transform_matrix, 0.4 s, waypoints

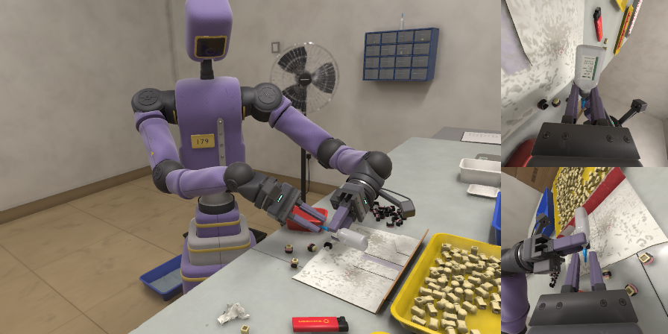R 480 196 825, 44 79 -44, 43 -61 -67, 14. L 502 228 817, 55 -67 -50, 29 -41 87, 16. Camera 1081 12 1139, -95 9 -30, 11 99 -4
right matrix: 0.791 0.426 0.438 0.480 -0.108 -0.608 0.786 0.196 0.602 -0.669 -0.436 0.825; gripper: 0.014
left matrix: 0.782 0.288 0.553 0.502 0.622 -0.406 -0.669 0.228 0.032 0.867 -0.497 0.817; gripper: 0.016

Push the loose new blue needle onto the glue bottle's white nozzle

right matrix: 0.751 0.499 0.433 0.459 -0.003 -0.653 0.757 0.154 0.661 -0.570 -0.489 0.849; gripper: 0.018
left matrix: 0.814 0.280 0.509 0.504 0.576 -0.501 -0.646 0.226 0.074 0.819 -0.569 0.815; gripper: 0.000
